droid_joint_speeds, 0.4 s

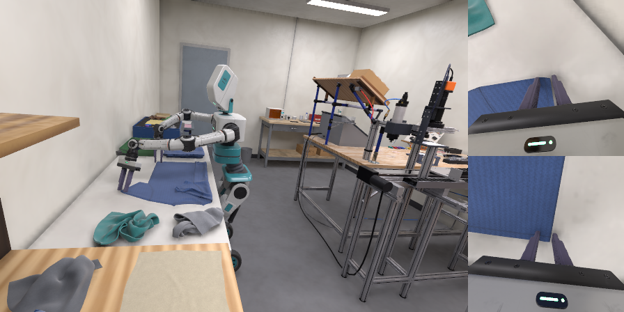R joints 97 16 -114 70 -76 72 -39, 549 -99 834, 0 0 -100, 100 -1 0, 32. L joints 79 27 -81 37 60 -77 -109, 679 416 837, 20 32 -93, 85 -53 0, 32. Torso joints 330. Base. Camera 330 1712 1455, -19 -94 -29, -98 18 9

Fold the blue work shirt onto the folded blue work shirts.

[0.00, 0.00, 0.00, -0.01, 0.00, 0.00, 0.00, 0.85, 0.00, 0.00, 0.00, 0.01, -0.01, -0.01, 0.01, 0.81, -0.001, 0.000, 0.000, 0.000]
